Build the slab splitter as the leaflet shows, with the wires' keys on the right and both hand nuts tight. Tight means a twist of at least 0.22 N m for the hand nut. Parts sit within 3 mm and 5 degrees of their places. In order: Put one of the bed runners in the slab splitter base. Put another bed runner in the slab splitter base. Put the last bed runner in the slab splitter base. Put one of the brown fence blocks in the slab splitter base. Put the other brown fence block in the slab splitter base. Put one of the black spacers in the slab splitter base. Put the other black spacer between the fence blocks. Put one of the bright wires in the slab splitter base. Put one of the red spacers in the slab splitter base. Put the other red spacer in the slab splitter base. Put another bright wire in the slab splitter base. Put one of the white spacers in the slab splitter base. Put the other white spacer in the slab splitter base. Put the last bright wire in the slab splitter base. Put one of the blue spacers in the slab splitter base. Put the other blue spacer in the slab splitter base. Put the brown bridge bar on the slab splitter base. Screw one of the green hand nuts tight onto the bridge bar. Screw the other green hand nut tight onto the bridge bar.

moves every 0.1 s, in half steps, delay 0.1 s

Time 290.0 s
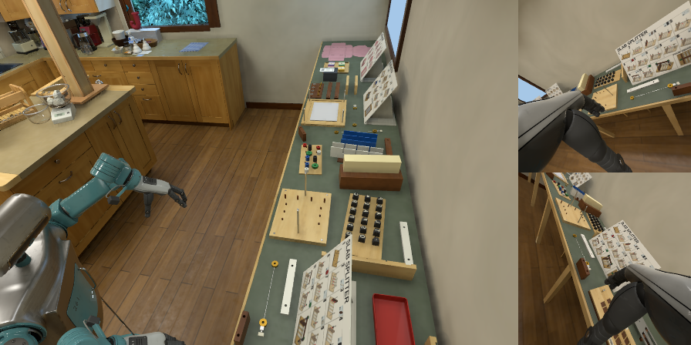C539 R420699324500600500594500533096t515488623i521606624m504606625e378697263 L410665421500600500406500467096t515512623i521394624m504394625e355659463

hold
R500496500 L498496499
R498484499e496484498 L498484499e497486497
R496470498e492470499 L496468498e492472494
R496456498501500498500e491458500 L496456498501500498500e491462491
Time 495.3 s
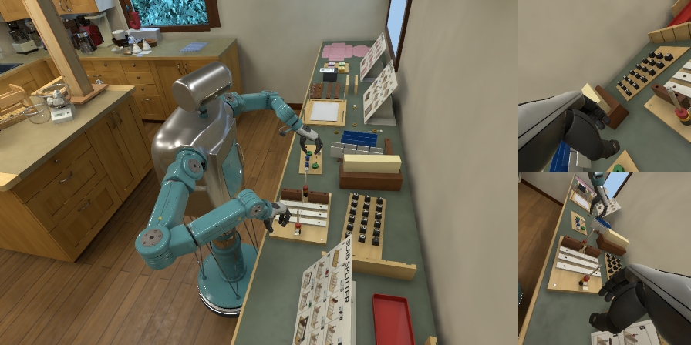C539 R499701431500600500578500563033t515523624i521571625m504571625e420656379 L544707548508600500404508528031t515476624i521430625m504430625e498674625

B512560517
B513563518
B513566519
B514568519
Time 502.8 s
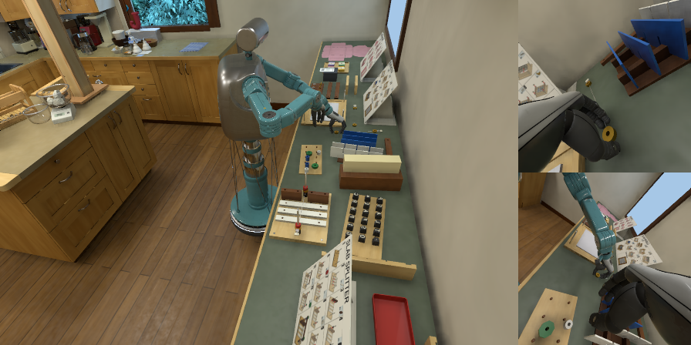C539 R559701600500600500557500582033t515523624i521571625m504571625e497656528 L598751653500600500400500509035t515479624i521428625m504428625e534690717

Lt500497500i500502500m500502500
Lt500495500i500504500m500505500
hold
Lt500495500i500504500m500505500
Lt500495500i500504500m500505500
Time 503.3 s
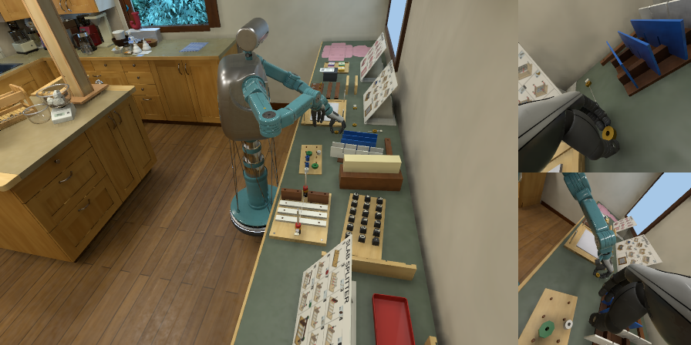C539 R559701600500600500557500582033t515523624i521571625m504571625e497656528 L598751653500600500400500509028t515475624i521432625m504432625e534690717

Lm500505500
Lt500495500i500504500m500505500
Lt500495500i500504500m500505500
Lt500499500m500499500
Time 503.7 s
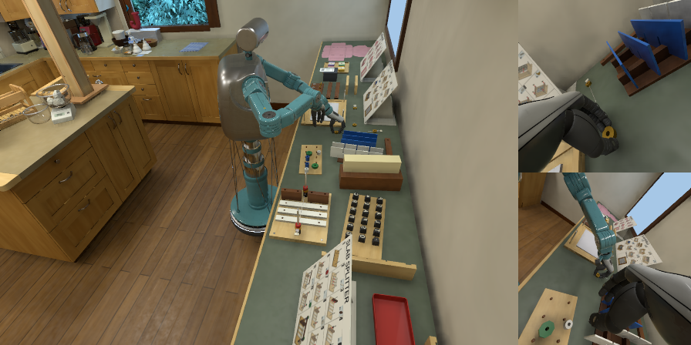C539 R559701600500600500557500582033t515523624i521571625m504571625e497656528 L598751653500600500400500509021t515473625i521436625m504437626e534690717

Li500504500
Lt500494499i500501500m500503499
Lt501486496i500506498m500506498
Lt502479493i500510496m500508497
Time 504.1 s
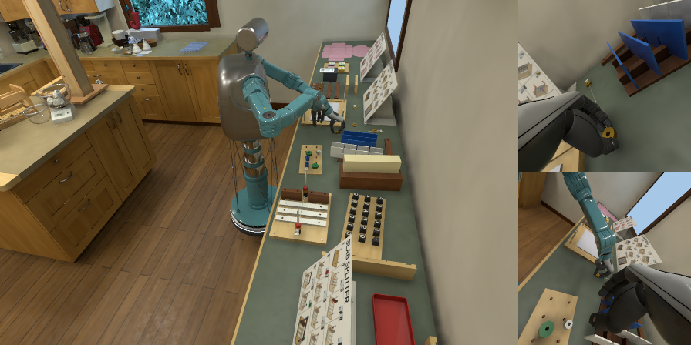C539 R559701600500600500557500582033t515523624i521571625m504571625e497656528 L598751653500600500400500509019t515472625i521438625m504437625e534690717

Lt502478493i499511496m500508497
hold
Lm501508497
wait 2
R531496514500498500500t500499500i500501500m500501500 L495498502
R562494528500496500500 L487492501
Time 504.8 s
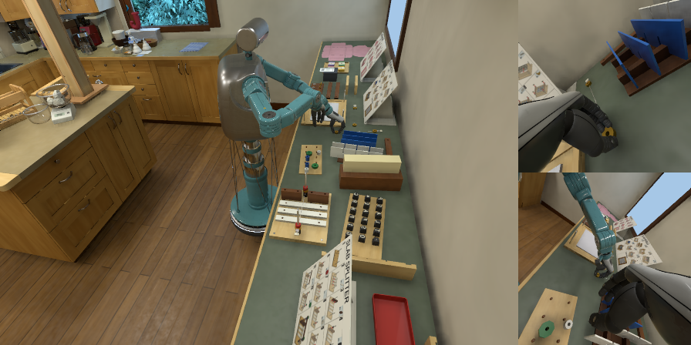C539 R559701600500600500557500582033t515523624i521571625m504571625e497656528 L597751653500600500400500509016t515470624i521439625m504438625e534690717

R576494536500494500500 L475494502500502500500t500486496i500507498m500506498
R574496540500494500500 L463498503
R570498544498494499500 L457500507500502500500
R568500548498494499500 L457500507500504500500
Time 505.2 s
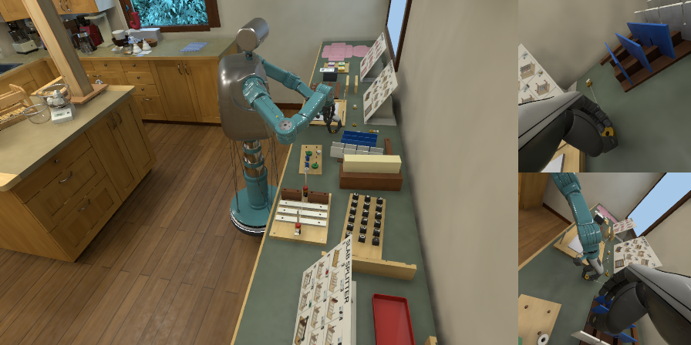C539 R575700608499600500553500585035t515522624i521572625m504572625e514672537 L591750654500600500400500510016t515470624i521439625m504438626e534691721

R568502548501494498500 L459500508
R568502550501494498500 L460500506
R565504551499494497500 L459500504502502501500
R563504555499494497500 L458500505502504501500e496504520
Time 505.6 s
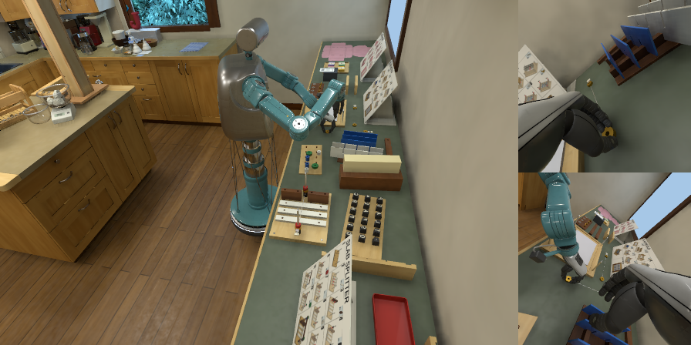C539 R590700619500600500549500587035t515522624i521572625m504572625e530678550 L583750655501600500401501511016t515470624i521439625m504438626e532694726

R561510556500494500500 L456502505e495504522
R558516557500494500500 L457502507499502502500e493506521
R554524555501496498500 L457502507
R552530556502496496500 L457500507500502500500
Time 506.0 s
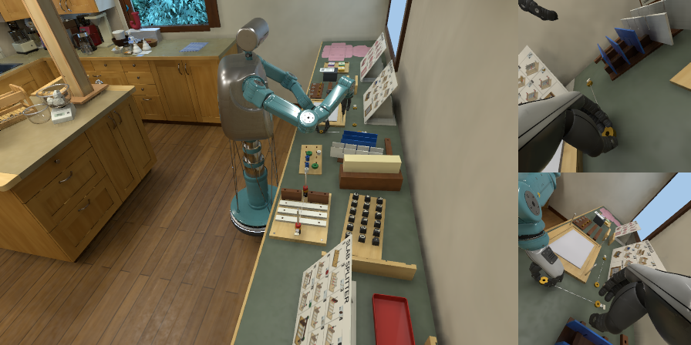C539 R602703630499600500545501589035t515522624i521572625m504572625e541679565 L573751657500600500401500513016t515470624i521439625m504437626e530695731

R548538554501494498500 L458500505500502500500
R542544554501494498500 L458500505500504500500
R533556548499494497500 L458500505
R527564543499494497500 L461500504
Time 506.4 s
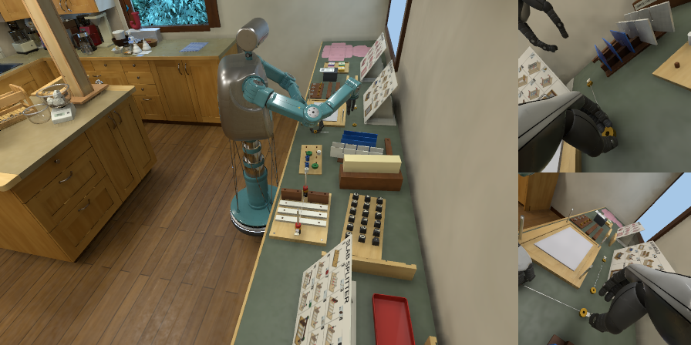C539 R612712642499600500541500591035t515522624i521572625m504572625e547679579 L564751658501600500401501515016t515470624i521439625m504437626e528698734

R520570538501494498500 L476500505502502501500
R517576532501496498500
R509580524501496498500
R504582515501494498500
